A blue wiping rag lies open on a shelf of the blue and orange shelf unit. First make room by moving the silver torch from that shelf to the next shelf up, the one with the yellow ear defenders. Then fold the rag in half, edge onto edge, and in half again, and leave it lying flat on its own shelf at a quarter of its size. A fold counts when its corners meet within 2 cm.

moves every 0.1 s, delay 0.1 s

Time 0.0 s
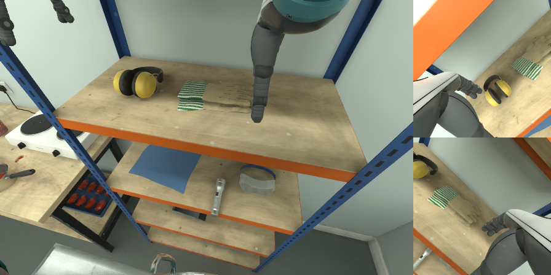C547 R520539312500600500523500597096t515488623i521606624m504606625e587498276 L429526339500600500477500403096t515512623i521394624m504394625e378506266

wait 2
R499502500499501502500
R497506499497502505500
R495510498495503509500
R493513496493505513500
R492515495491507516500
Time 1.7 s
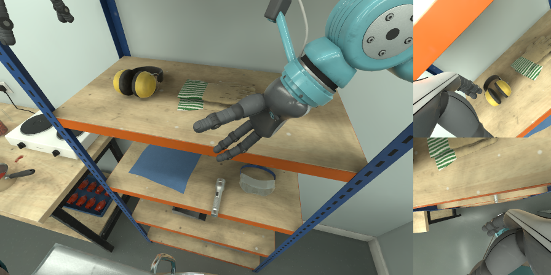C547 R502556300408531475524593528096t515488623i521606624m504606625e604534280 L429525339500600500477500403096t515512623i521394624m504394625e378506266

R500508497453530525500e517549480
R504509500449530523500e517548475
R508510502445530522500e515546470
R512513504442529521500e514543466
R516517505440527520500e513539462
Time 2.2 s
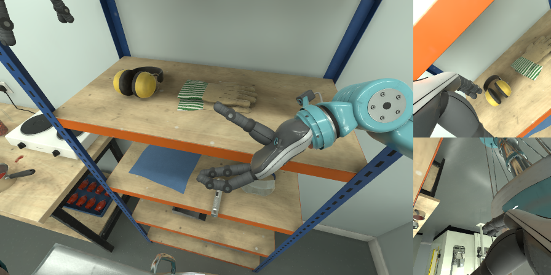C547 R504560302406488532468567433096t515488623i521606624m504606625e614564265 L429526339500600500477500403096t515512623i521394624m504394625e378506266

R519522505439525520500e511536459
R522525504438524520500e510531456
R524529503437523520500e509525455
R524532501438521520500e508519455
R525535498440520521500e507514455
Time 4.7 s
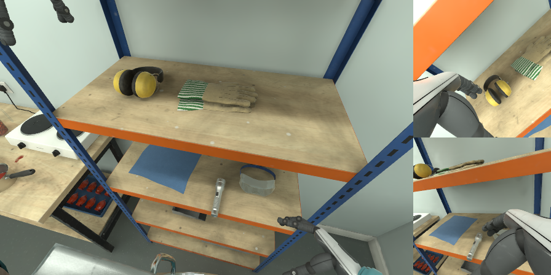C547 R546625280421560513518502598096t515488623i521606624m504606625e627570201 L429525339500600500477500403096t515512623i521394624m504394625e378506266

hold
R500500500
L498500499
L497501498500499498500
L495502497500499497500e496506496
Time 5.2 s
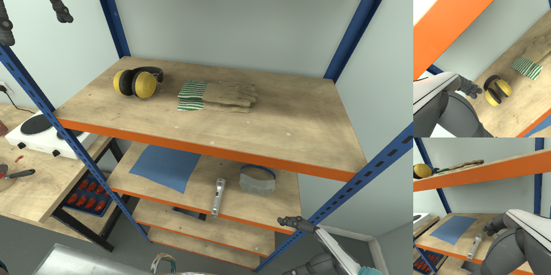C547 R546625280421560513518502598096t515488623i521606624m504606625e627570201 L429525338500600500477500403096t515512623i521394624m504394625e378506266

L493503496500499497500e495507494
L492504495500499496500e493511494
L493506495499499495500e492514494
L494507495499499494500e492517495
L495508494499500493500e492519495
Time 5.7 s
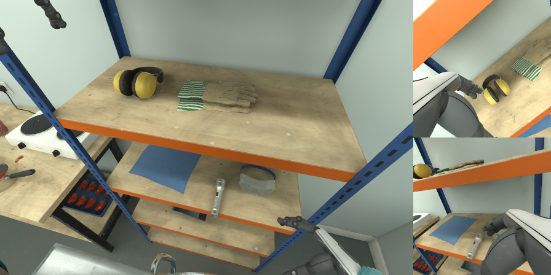C547 R547625280421560513518502598096t515488623i521606624m504606625e627570201 L426528336508600500479501402096t515512623i521394624m504394625e374512263

L497509494499501492500e492522497
L501510493499502492500e493524500
L506511494499503492500e494525502
L511511494499505492500e496526506
L516510495499507492500e498525510
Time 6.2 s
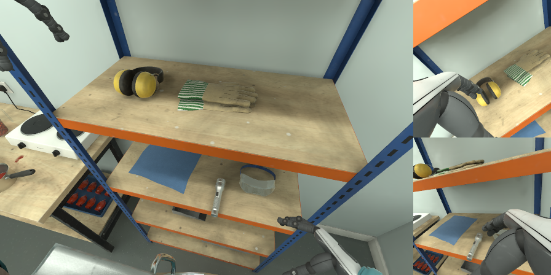C547 R547625280421560513518502598096t515488623i521606624m504606625e627570201 L427533333523597498476504403096t515512623i521394624m504394625e370524263

L522508494499508492500e500523514
L527506493500510493500
L531505492500512494500e506520521
Re499500500 L534502491500513496500e508517526
Re500501499 L537500490501514498500e511511528
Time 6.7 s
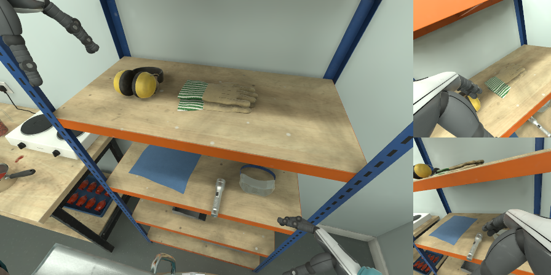C547 R547625280421560514518502598096t515488623i521606624m504606625e627570201 L441537329534594492460507409096t515512623i521394624m504394625e371537271

L540498487502515499500e513507531
Re500500500 L540496485503515501500e514500529
Re500500501 L537496484504515502500e514494525
L535496482504514504500e516491524
L532497482504513505500e516486522
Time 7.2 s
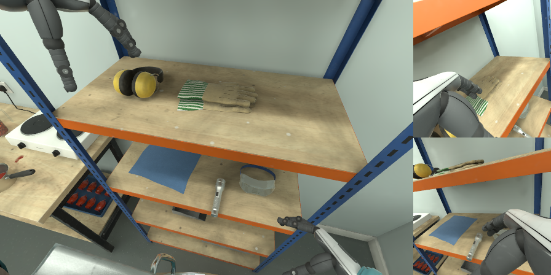C547 R546625280421560513518502598096t515488623i521606624m504606625e627570201 L461535321530595488437510423096t515512623i521394624m504394625e378538285

L529498482505512506500e517483520
L526498482505511507500e515482517
L522500482505510508500e515480514
L518500484505509508500e513480511
L515501486505507507500e512481508
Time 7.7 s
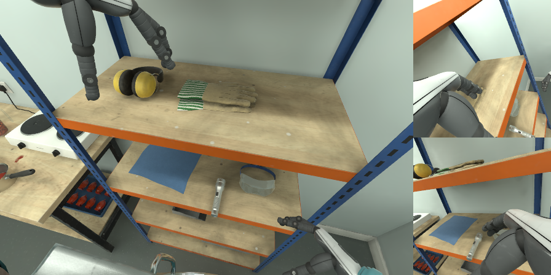C547 R546625280421560514518502598096t515488623i521606624m504606625e627570201 L475535311512599493420506440096t515512623i521394624m504394625e388527297

L512501488505506507500e510482506
L509501490504505506500e509484504
L507501492503504505500e507486502
L504502494502503504500e505490501
L503501496502502503500e504493501
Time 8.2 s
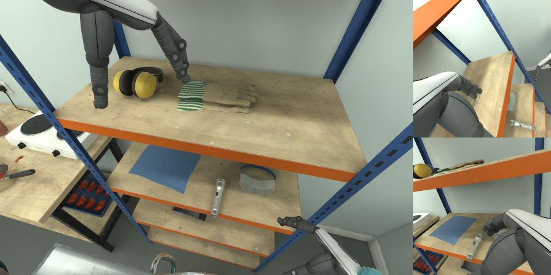C547 R546625280421560513518502598096t515488623i521606624m504606625e627570201 L479535307502600499416501446096t515512623i521394624m504394625e392520299

hold
hold
L500500500
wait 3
R500502500 L500502500
R500506500e499508498 L500506500e503510504
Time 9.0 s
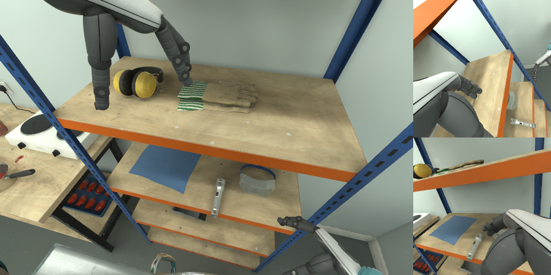C547 R547625280421560514518502598096t515488623i521606624m504606625e627570201 L479536306500600500415500447096t515512623i521394624m504394625e393518299

R500511500e498514497 L500511500e504518506
R500515500e498518497 L500515500e504521506
R500518500e498520497 L500518500e503522505
R500522500e497524497 L500522500e503525504
R500525500e497526497 L500526500e502528504
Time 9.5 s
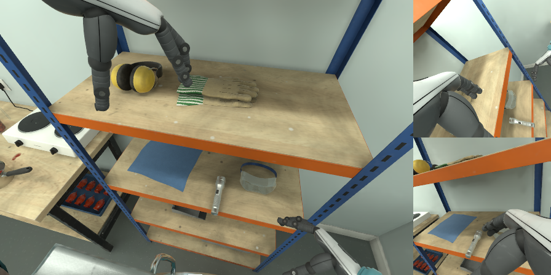C547 R546625280421560513518502598096t515488623i521606624m504606625e626571200 L479536306500600500415500447096t515512623i521394624m504394625e394521301

R500526500e497526497 L500526500e502528504
R500523500e498524498 L500523500e502525503
R500522500e499523498 L500522500e502524503
R500521500e499523499 L500521500e502524503
R500521500e499523499 L500521500e502524503
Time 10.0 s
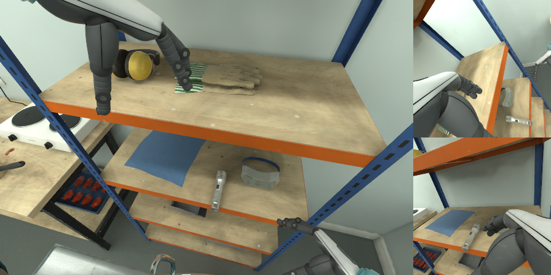C547 R546627279421560514518502598096t515488623i521606624m504606625e625573198 L479537306500600500415500447096t515512623i521394624m504394625e395523303

R500522500e499523499 L500522500e502524503
R500523500e499523499 L500523500e502524503
R500521500e499522499 L500521500e502523503
R500521500e499522499 L500521500e502523503
R500521500e499522499 L500521501e502523503
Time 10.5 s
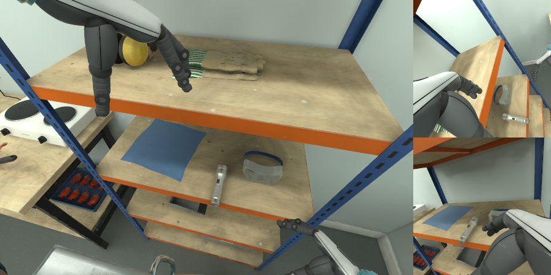C547 R546627279421560513518502598096t515488623i521606624m504606625e624574197 L479537305500600500415500447096t515512623i521394624m504394625e396526304

R500520500e499522499 L500521501e502522503
R499521500e499522499 L500521500e502523503
R500521500e499522499 L500521500e502522503
R500522500e499522499 L500522500e502523503
R500521500e499522499 L500521500e502522503
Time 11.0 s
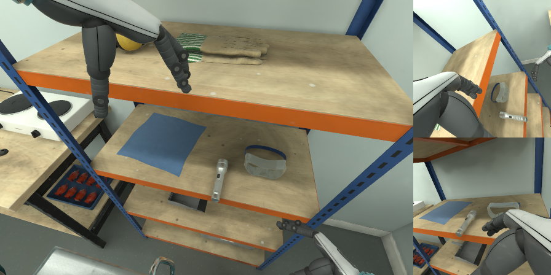C547 R546627278421560513518502598096t515488623i521606624m504606625e623575195 L479537305500600500415500447096t515512623i521394624m504394625e396527304

R500522500e499522499 L500521500e502522503
R500520500e500521499 L500520500e502522504
R500520500e500521499 L500521500e503522504
R500522500e499522499 L500522500e502523504
R500522500e499522499 L500522500e502523504
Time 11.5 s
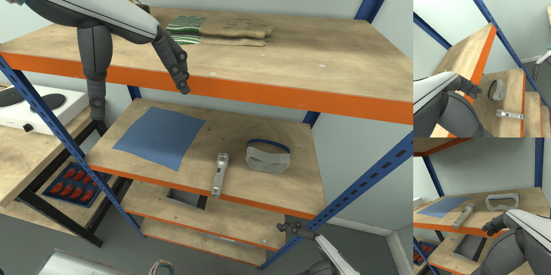C547 R546627276421560513518502598096t515488623i521606624m504606625e623574193 L479537303500600500415500447096t515512623i521394624m504394625e397526305

R500522500e499522499 L500522500e502523504
R500521500e499522499 L500521500e503522505
R500521500e499522499 L500521500e503522505
R500521500e498522499 L500521500e503523505
R500520500e498522498 L500521500e503522505
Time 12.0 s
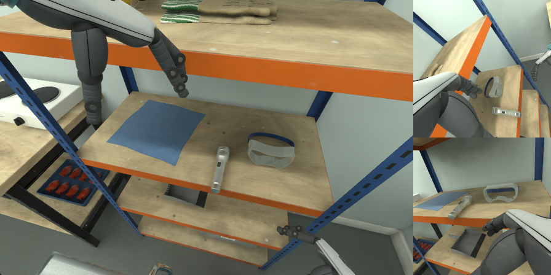C547 R545627274421560514518502598096t515488623i521606624m504606625e622574191 L478537301500600500415500447096t515512623i521394624m504394625e397527305

R500519500e499521498 L500519500e503521505
R500516500e500519499 L500516500e505519506
R500512500e499515498 L500511500e504514505
R500508500e498510498 L500507500e503509504
L500503499e502504502
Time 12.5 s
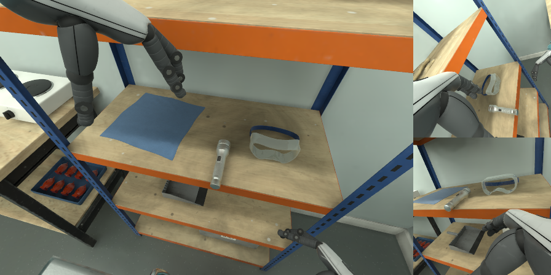C547 R545625272421560514518502598096t515488623i521606624m504606625e620573187 L478535299500600500415500447096t515512623i521394624m504394625e398527305

hold
hold
hold
hold
L508521506500504500500t500498501i500502501m500502500
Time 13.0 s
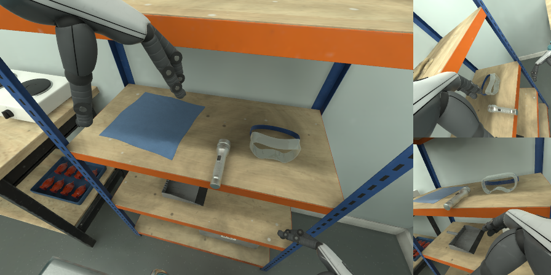C547 R545625272421560514518502598096t515488623i521606624m504606625e620573187 L478535298500600500415500447096t515512623i521394624m504394625e399527305

L517541513500508500500t500493501i500507501m500508500
L521550517500510500500t500489501i500511501m500512500
L521549517500511500500t500487500i500513500m500512500
L519550513500512500500t500488500i500511500m500512500
L517552509501512500500t500488500i500511500m500512500
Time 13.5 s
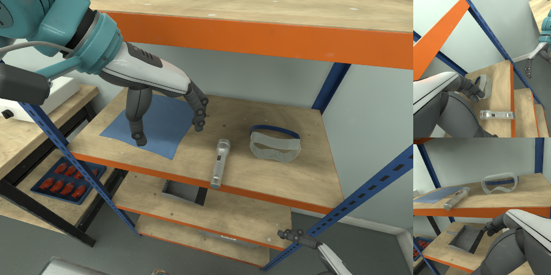C547 R545625272421560514518502598096t515488623i521606624m504606625e620574187 L486557305500600499408499461075t515498624i521409625m504407625e400540308

L515554506501512499500i500505500m500503500
L514554505500512499500t500498500i500501500m500501500
L513553506500513500500t500497500i500502500m500501500
L515552508501514500500t500487499i500509499m500506499
R500500500 L518546518501514499500t500499500i500502500m500502500
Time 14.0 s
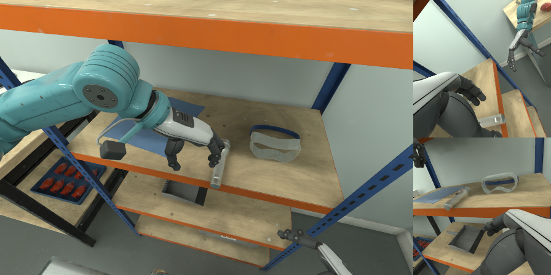C547 R545625272421560514518502598096t515488623i521606624m504606625e620573187 L494585309499600499401499484058t515488624i521417625m504415625e402558306

L521539527500514499500m500501500
L523528537500514500500
L525518544501514500500
L525512548501515500500
L523510545501515500500
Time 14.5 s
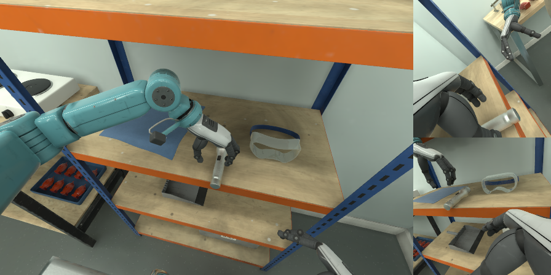C547 R545625272421560514518502598096t515488623i521606624m504606625e620574187 L506601327500600500400500510056t515488624i521418626m504417625e414567309

L514506528501509499500
L505502510501503500500
hold
hold
L501517502500503500500
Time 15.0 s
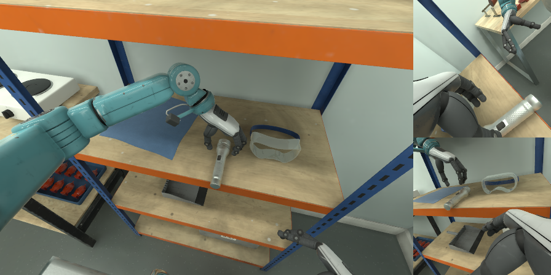C547 R545625272421560514518502598096t515488623i521606624m504606625e620574187 L511603337499600500402500521056t515488624i521418626m504417625e426567314

L502533503500505500500e505511497
L501536502500504500500e504512496
L501530500
L500525500500501500500
L500523500
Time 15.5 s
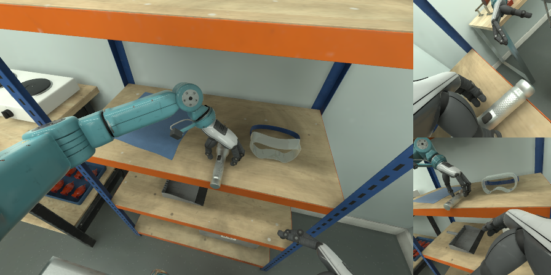C547 R545625272421560514518502598096t515488623i521606624m504606625e620573187 L511618337499600500404500526056t515488624i521418626m504417625e428571312

L500514500
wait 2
Li500498500
L499505500t500497500i500502500m500502500
L499499500t500491500i500508500m500508500
L499492500t500488500i500512500m500512500
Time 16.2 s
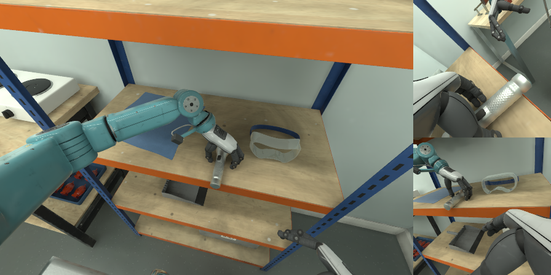C547 R545625272421560514518502598096t515488623i521606624m504606625e620573187 L512621338500600500404500527055t515489624i521419625m504418625e428574311

L499491500t500489500i500512500m500512500
Lt500490500i500512500m500511500
Lt500490500i500507500m500510500
Lt500503500i500501500m500505500
Lt500495498i500505498m500501499
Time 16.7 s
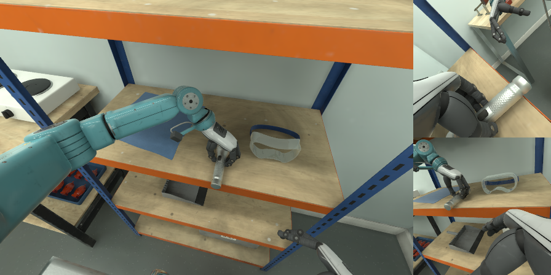C547 R545625272421560514518502598096t515488623i521606624m504606625e620573187 L511619337499600500404500527026t515475625i521434626m504435625e428572311

Lt501483495i499512496m500503498
Lt502471491i499517494m500506497
Lt503469489i499519493m500508496
Li499520493m500509496
Lt504472490
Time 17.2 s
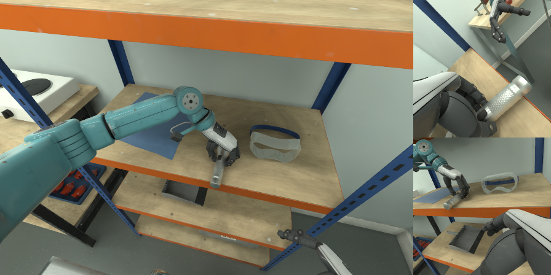C547 R545625272421560514518502598096t515488623i521606624m504606625e620573187 L511619337499600500404500527023t515473624i521435625m504435625e428572311

hold
hold
hold
L500492500
L500485500
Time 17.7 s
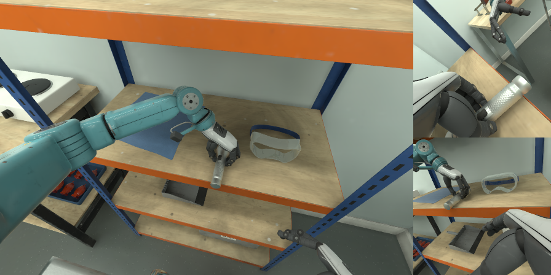C547 R545625272421560514518502598096t515488623i521606624m504606625e620573187 L511619337499600500404500527023t515473624i521435625m504435625e428572311

L500481500
L500481500
L500481500
L500483500
L500489500
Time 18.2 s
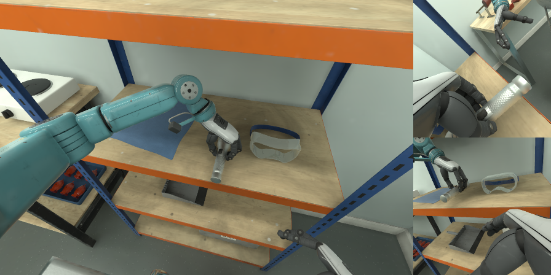C547 R545625272421560514518502598096t515488623i521606624m504606625e620573187 L511610337500600500404500527023t515473624i521435625m504435625e427569313

hold
hold
hold
L493495479500495500500
L486491459500491500500e465500491
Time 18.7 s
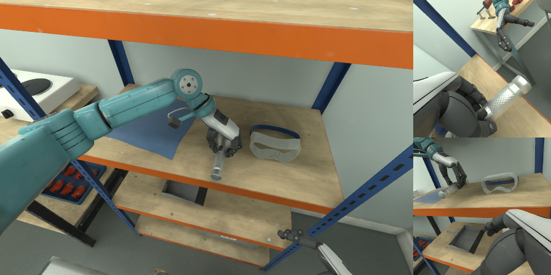C547 R545625272421560514518502598096t515488623i521606624m504606625e620573187 L511607336499600500403500526023t515473624i521435625m504435625e427568313

L483487449501489499500e462497489
L485483451500488500500
L486474456499487500500
L487466463499487500500
L487458472500488500500
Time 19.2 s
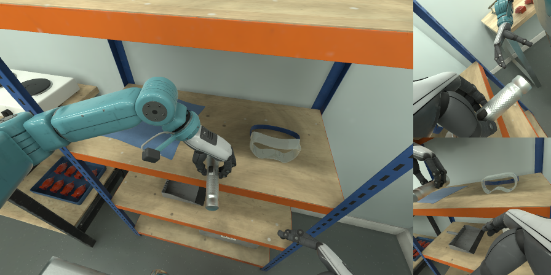C547 R545625272421560513518502598096t515488623i521606624m504606625e620573187 L503595310500600500400500502023t515473624i521435625m504435625e409565308

L486453480499488500500
L486450487499487500500
L485448491499487501500
L485447493499487501500
L485448495500486500500
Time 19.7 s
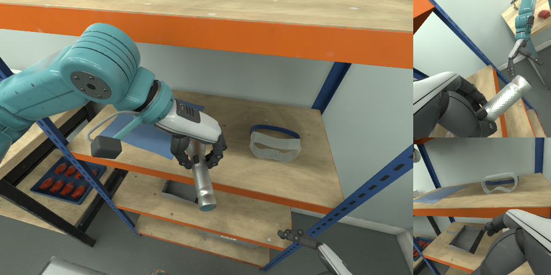C547 R545625272421560514518502598096t515488623i521606624m504606625e620573187 L496572303500600500402500481023t515473624i521435625m504435625e406554310

L484448497500486500500
L483447497500486500500
L484447497499486500500
L484447498499486501500
L485447499500486501500
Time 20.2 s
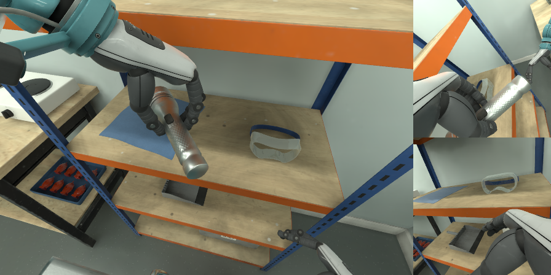C547 R545625272421560514518502598096t515488623i521606624m504606625e620573187 L487545301500600500410500456023t515473624i521435625m504435625e405536311

L486447500500485500500
L488447502500485500500e501457489
L491448506500485501500e498452482
L499450514500485500500e501452479
L507455523500485500500e509458483
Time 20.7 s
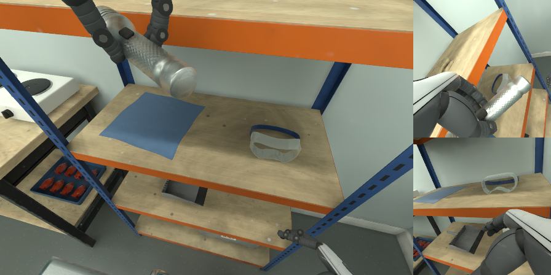C547 R545625272421560514518502598096t515488623i521606624m504606625e620573187 L481514304500600499427499431023t515473624i521435625m504435625e407508304

L517467534501484500500e517466489
L524480541501484500500e525476497
L527490545501484500500e530485504
L528496546501483500500e533490507
L528500547501483500500e535493507
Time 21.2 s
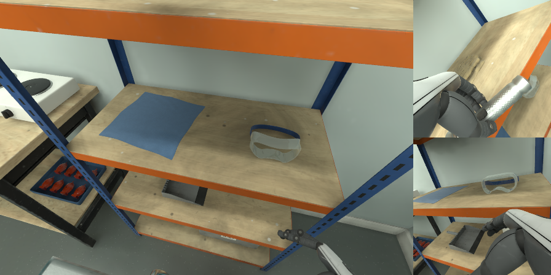C547 R545625272421560514518502598096t515488623i521606624m504606625e620573187 L492504325499600499451499413023t515473624i521435625m504435625e420496302

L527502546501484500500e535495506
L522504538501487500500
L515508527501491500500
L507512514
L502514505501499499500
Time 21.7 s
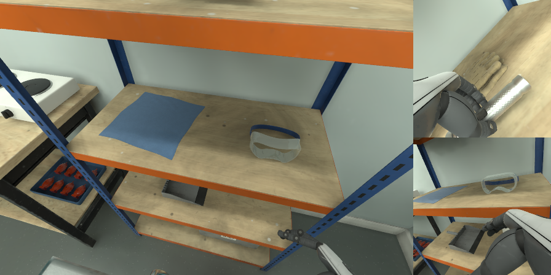C547 R545625272421560514518502598096t515488623i521606624m504606625e620573187 L501506341499600499469499405023t515473624i521435625m504435625e432495305

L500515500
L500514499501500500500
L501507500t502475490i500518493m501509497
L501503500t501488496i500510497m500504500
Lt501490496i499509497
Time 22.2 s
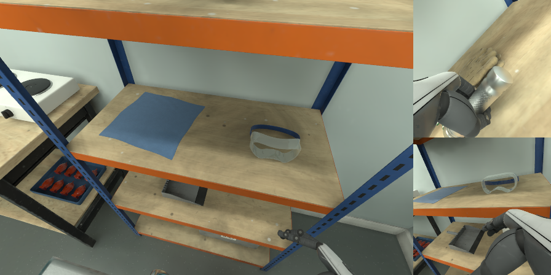C547 R545625272421560514518502598096t515488623i521606624m504606625e620573187 L502512342500600500470500405000t516455619i521447622m504445621e431498307

Lt502491497i499510497
Lt501494498i499508497m500501501
L500501500t501497499i500506498m500500501
L500504500t501501501i500502500m500497502
L500508500t500513503i500490502m500487503
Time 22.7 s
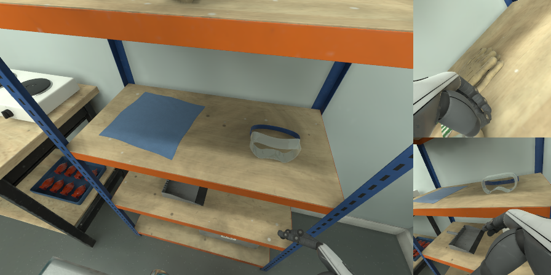C547 R545625272421560514518502598096t515488623i521606624m504606625e620573187 L502512342500600500470500405000t516457620i521447623m504446623e431498307

L500508500t499524504i501479502m500479502
Lt499524503i500480502
Li500486500m500489500
Lt500509500i499491500
Lt500505499i500493499
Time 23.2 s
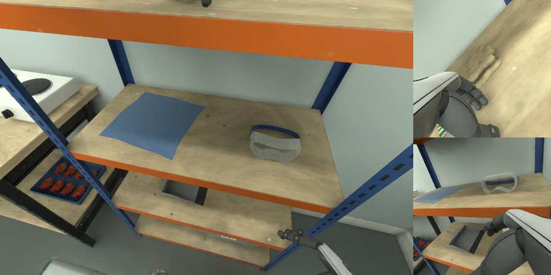C547 R545625272421560514518502598096t515488623i521606624m504606625e620573187 L502515342500600500470500405042t515482625i521425625m504424625e430499308

Li500498500
Lt500503500
Lt500500501i500502500
Lt500498500i500502500
Lt500499500i500501500
Lt500495500i500502500m500501500
Lt501492500i500504500m500502500
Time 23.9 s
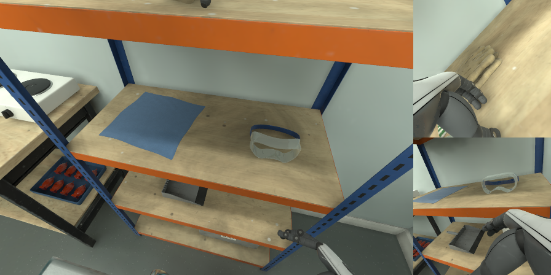C547 R545625272421560514518502598096t515488623i521606624m504606625e620573187 L502515342500600500470500405047t515485624i521423625m504423625e430499308

Lt501491499i500505500m500503500
Lt500501500i500499500m500499500
Lt499505500
Li500496500
Rt500501500i500499500m500499500 Lt500501500i500499500m500501500
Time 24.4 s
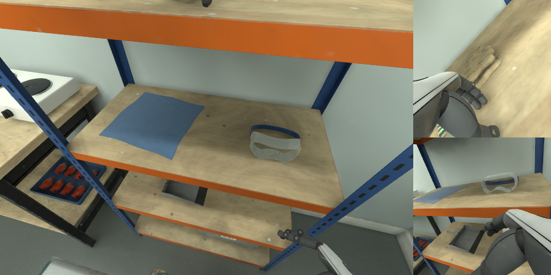C547 R545625272421560514518502598096t515488623i521606624m504606625e620573187 L502515342500600500470500405043t515482624i521424625m504423625e430499308

Rt500506501i500494501m500493500 L500488501t500496500i500502500m500501500
Rt500511501i500489501m500488500 L499472500t501488499i500507500m500503500
Rt500515501i500486501m500488500 L496469493500503500500t501482497i500512498m500505499
Rt500513500i500488500m500488500 L492476485500507500500t500502500i500499500m500501500
Rt500512500i500489500m500488500 L485488476500512500500i500495501e480497494
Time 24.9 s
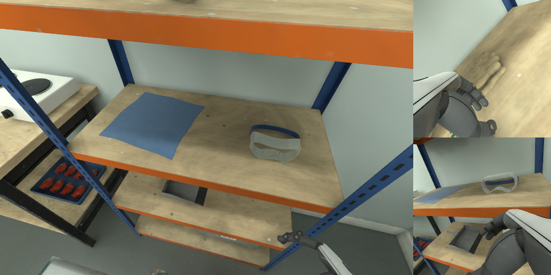C547 R545625272421560514518502598076t515502625i521591626m504594625e620573187 L501505340500600500467500406025t516469623i521432624m504427625e432496306

Rt500506500i500490500m500488500 L478498468500516500500e468504495
Rt500506500i500496500m500495500 L474504462500519500500e462510496
Rt500504500i500496500m500496500 L473507459500519500500
Rt500504500 L471511459499518500500
Rt500503500i500496500 L469517460499517500500
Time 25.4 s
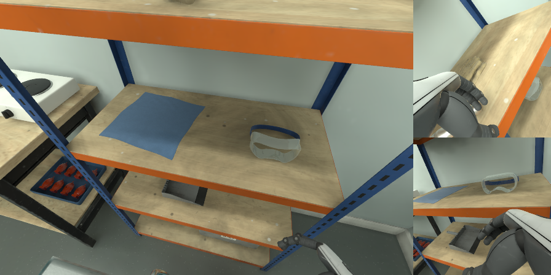C547 R545625272421560514518502598053t515513624i521580626m504581625e620573187 L489505322500600501440501420039t515480624i521426626m504426625e417499303

Rt500499500i500499500 L469525465499516500500
Rt500501500 L470533472499514500500
Ri500501500 L473541481499512500500
Rt500501500 L476546490499511500500e462535484
L479549498499509500500
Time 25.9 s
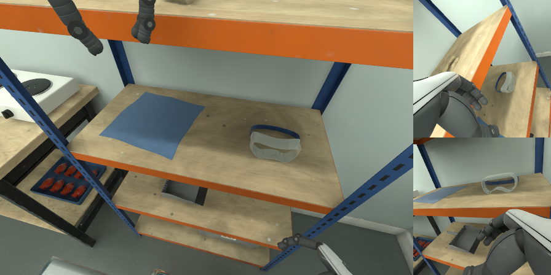C547 R545625272421560513518502598050t515514624i521579626m504580625e620573187 L474522307501600502421502438039t515480624i521426626m504426625e396513298

L482551503499507500500
L486551509499505500500
L488551513499504500500
L490551516
L492550518
